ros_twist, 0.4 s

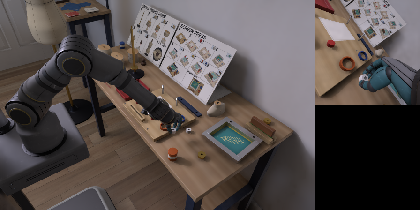R 515 -160 59, 0 0 -100, 97 24 0, 15, tips 13 24 104, 18 52 105, 3 52 106. Base. Camera 82 -691 762, 43 64 -64, 83 -56 0

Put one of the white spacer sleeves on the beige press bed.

twist: {linear: {x: 0.097, y: 0.191, z: 0.059}, angular: {x: 0.00, y: 0.00, z: 0.02}}
gripper: {position: 0.000}
thumb: {thumb_x: 0.000, thumb_y: 0.000, thumb_z: 0.000}
index: {index_x: 0.000, index_y: 0.000, index_z: 0.000}
middle: {middle_x: 0.000, middle_y: 0.000, middle_z: 0.000}
cmd_vel: {linear: {x: 0.000, y: 0.000}, angular: {z: 0.000}}
